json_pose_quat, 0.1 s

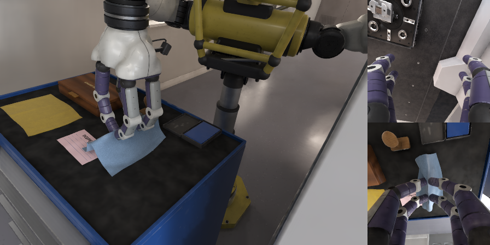R 829 -94 69, 0 -2 -100, 38 93 -2, 0, tips 29 -14 232, 29 10 231, -29 12 232, -29 -13 231. L 517 867 134, 0 0 -100, 0 -100 0, 202, tips 29 117 235, 29 -117 234, -29 -117 234, -29 117 234. Camera 1250 206 417, -79 -29 -54, -40 91 10
{"right": {"position": [0.829, -0.094, 0.069], "rotation": [0.002, 0.191, 0.981, -0.009], "gripper": 0.000, "thumb": [0.029, -0.014, 0.232], "index": [0.029, 0.010, 0.231], "middle": [-0.029, 0.012, 0.232], "ring": [-0.029, -0.013, 0.231]}, "left": {"position": [0.517, 0.867, 0.134], "rotation": [0.000, 1.000, 0.000, 0.000], "gripper": 0.202, "thumb": [0.029, 0.117, 0.235], "index": [0.029, -0.117, 0.234], "middle": [-0.029, -0.117, 0.234], "ring": [-0.029, 0.117, 0.234]}}

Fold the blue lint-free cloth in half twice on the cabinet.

{"right": {"position": [0.824, -0.104, 0.102], "rotation": [-0.002, 0.192, 0.981, -0.014], "thumb": [0.029, 0.004, 0.223], "index": [0.029, -0.015, 0.218], "middle": [-0.029, -0.016, 0.218], "ring": [-0.029, 0.015, 0.218]}}
